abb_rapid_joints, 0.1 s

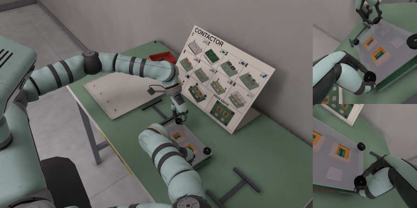R joints 106 59 -97 120 89 -98 145, 512 -154 918, 0 1 -100, 91 -42 0, 12, tips 12 23 104, 13 56 105, 6 38 53. L joints 93 36 -75 60 135 -68 -28, 617 21 919, 0 -1 -100, -15 99 -1, 12, tips 13 -22 104, 13 -56 106, 6 -38 53. Torso joints 199. Base. Camera 211 -488 1647, 36 61 -70, 86 -51 0
T_ROB_R: MoveAbsJ [105.6,58.9,-96.5,119.7,88.7,-97.6,144.9], vmax, fine, tool0;
T_ROB_R: g_MoveTo 11.7;
T_ROB_R: Set_thumb [11.8,22.6,104.4];
T_ROB_R: Set_index [13.2,55.8,104.9];
T_ROB_R: Set_middle [5.6,38.0,53.1];
T_ROB_L: MoveAbsJ [93.1,36.0,-74.6,60.4,134.8,-68.3,-27.6], vmax, fine, tool0;
T_ROB_L: g_MoveTo 11.8;
T_ROB_L: Set_thumb [12.9,-22.4,104.5];
T_ROB_L: Set_index [13.3,-56.0,105.7];
T_ROB_L: Set_middle [5.9,-37.6,53.2];
Set_torso [198.9];
Set_base [0.0,0.0,0.0];

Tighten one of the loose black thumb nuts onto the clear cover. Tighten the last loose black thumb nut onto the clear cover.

T_ROB_R: MoveAbsJ [108.5,54.9,-99.5,116.4,96.5,-103.2,156.7], vmax, fine, tool0;
T_ROB_R: g_MoveTo 0.0;
T_ROB_R: Set_thumb [13.7,35.1,101.3];
T_ROB_R: Set_index [14.6,44.3,101.9];
T_ROB_R: Set_middle [5.6,38.0,53.0];
T_ROB_L: MoveAbsJ [92.6,31.3,-71.3,51.2,141.3,-79.6,-38.2], vmax, fine, tool0;
T_ROB_L: g_MoveTo 0.3;
T_ROB_L: Set_thumb [12.6,-34.4,101.4];
T_ROB_L: Set_index [15.4,-40.2,100.7];
T_ROB_L: Set_middle [5.9,-37.6,53.1];
Set_torso [200.1];
Set_base [0.1,0.0,0.0];
